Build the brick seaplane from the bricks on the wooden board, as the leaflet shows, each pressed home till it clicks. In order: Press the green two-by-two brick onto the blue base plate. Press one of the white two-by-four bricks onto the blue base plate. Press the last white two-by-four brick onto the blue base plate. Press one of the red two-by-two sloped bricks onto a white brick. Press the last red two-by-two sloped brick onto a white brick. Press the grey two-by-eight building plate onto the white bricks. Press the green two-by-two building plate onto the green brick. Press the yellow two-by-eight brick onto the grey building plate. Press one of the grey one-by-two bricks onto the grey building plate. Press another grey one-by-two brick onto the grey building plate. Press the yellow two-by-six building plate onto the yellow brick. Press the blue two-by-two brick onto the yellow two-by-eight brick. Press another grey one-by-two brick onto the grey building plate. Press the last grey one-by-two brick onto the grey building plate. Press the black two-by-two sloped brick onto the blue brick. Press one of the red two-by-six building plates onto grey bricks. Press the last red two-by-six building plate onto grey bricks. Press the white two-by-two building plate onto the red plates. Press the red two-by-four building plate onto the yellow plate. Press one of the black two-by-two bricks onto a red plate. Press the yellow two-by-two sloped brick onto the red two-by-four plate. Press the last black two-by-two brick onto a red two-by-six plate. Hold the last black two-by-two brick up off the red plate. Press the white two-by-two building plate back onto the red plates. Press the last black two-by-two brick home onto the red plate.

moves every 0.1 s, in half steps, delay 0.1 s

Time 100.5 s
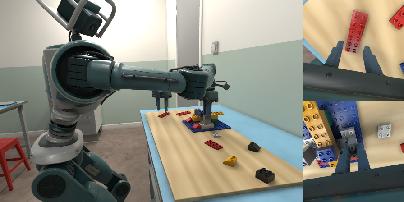C512 R566565442498600501517501401015e533518375 L515573505501600500583499444043e453527544

R500506500
R500500500500500500514
R500498500500500500512
hold
hold
R500496500
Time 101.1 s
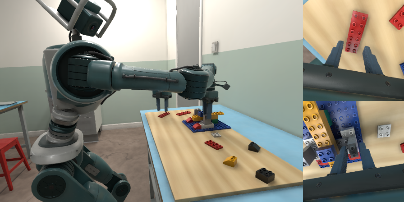C512 R566565442498600501517501401027e533518375 L515573505501600500583499444043e453527544

R503480495500502500500
R506462484500506500516
R522466454500520500500
R541482426501536502500
R549498409501544502500
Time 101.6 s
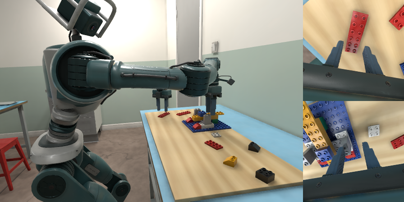C512 R570559435498600501506501400042e533515372 L515573505501600500583499444043e453527544

R548510405500548500500
R544518404500548500500
R543520403500548500500
R544526406498546501500
R547532408498546501500
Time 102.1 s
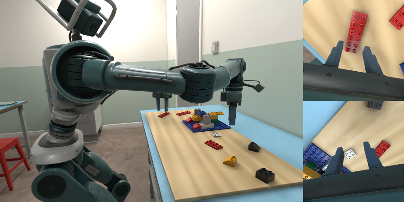C512 R582562409498600502461501408043e531516356 L515573505501600500583499444043e453527544

R544536419500542500500
R537534431499536498500
R526532451499528498500
R518528470500518500500
R508516485
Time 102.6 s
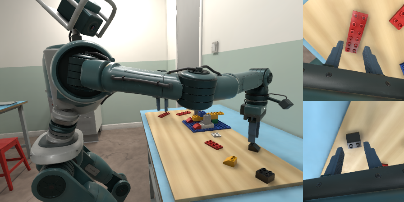C512 R591572390499600503433501426043e529519349 L515573505501600500583499444043e453527544

hold
R500500500499500498500
hold
R500500500
R500502500
R499514502
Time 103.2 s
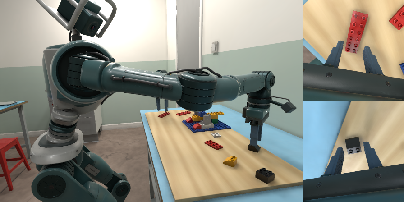C512 R592573389499600502431501427043e529520349 L515573505501600500583499444043e453527544

R499526502
R499524502
R499518502500500500460
R499508502500500500460
R500502500500500500462
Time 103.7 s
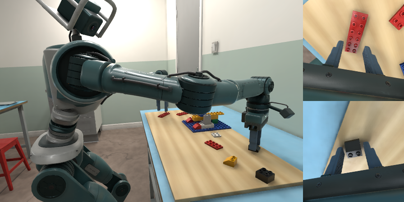C512 R592578389499600502431501427038e529522350 L515573505501600500583499444043e453527544

hold
R501496502500502500500
R496478507500508500500
R488458518500516500500
R479452535500534500500
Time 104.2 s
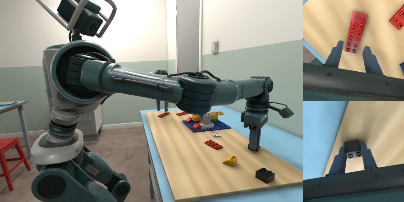C512 R591576390499600502429501429031e529521350 L515573505501600500583499444043e453527544

R471460552501552502500
R464466564501562502500
R457468568500566500500
R457472568500568500500
R459476570500568500500
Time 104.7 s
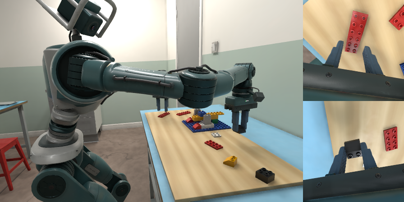C512 R582565405500600503405501470031e530518352 L515573505501600500583499444043e453527544

R459478570500568500500
R459478568500566500500
R459478570501568502500
R462480571501568502500
R461484567500566500500
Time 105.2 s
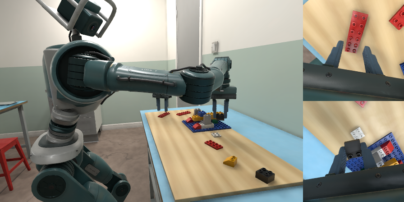C512 R571559424502600502406501534031e532518362 L515573505501600500583499444043e453527544

R459486568500566500500
R459490568502568499500
R461492567500568500500e500488546
R462498565500566500500e500488550
R464502564500566500500e496500551
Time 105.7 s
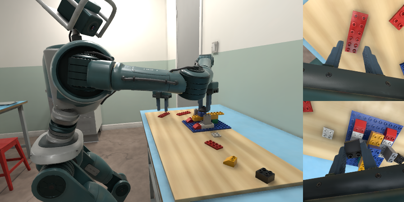C512 R560555444503600501444501583031e533517375 L515573505501600500583499444043e453527544

R471520552500554500500e494510539
R481534535500536500500
R490534517502518499500
R499526504
R502516499
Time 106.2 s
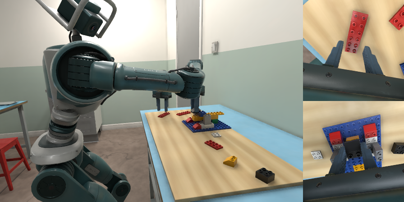C512 R553561456503600500483501599031e532519385 L515573505501600500583499444043e453527544

R501506498
hold
hold
L499522498
L499544498
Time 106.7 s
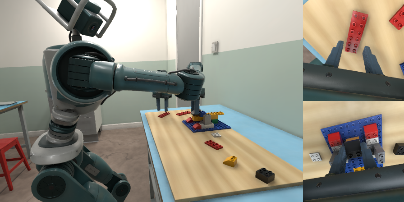C512 R553563456503600500483500599031e532520384 L515573505501600500583499444043e453527544

R504506501500502500500 L500542500
R509512502 L500526500500502500460
R509510504 L500512500500502500460
R509504502 L500504500500500500460
R504502499
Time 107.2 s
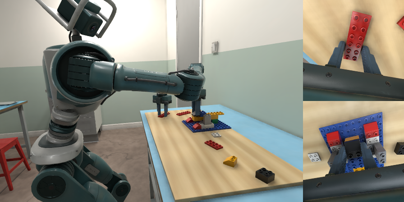C512 R555564456503600500484501599031e531521385 L515581505501600500582500443032e452531543

R501502496
R500502500
R499502504
R499502502
R500506500 L501498502
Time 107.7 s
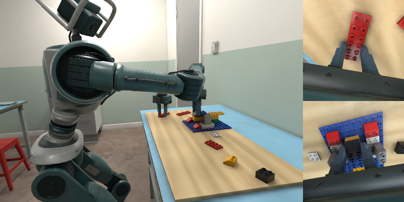C512 R555565456503600500484501599031e531521385 L515581504501600500583500443031e452531543

R499516498 L501480502
R498528499 L501464502
R498528499 L501474502
L501492502
hold
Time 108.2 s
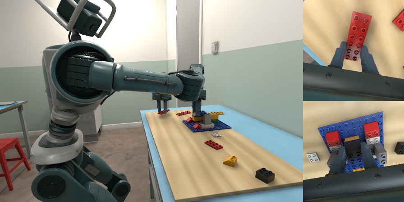C512 R555565456504600501484500599031e531521385 L515576505501600500583499444031e452529544

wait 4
L502502501
hold
hold
R498512499
R498502499499500502514
R496500499499500502512
hold
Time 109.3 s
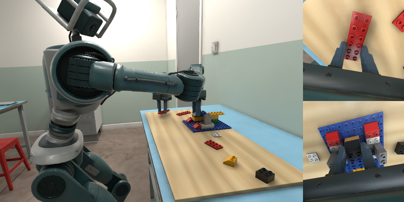C512 R555565456503600500484500599031e531521385 L515576505501600500583500444031e452529544

hold
R500496500 L504498499
R499476496 L515486487500494500500
R496458487 L530472475500484500500
R479464456 L549464459500476500500
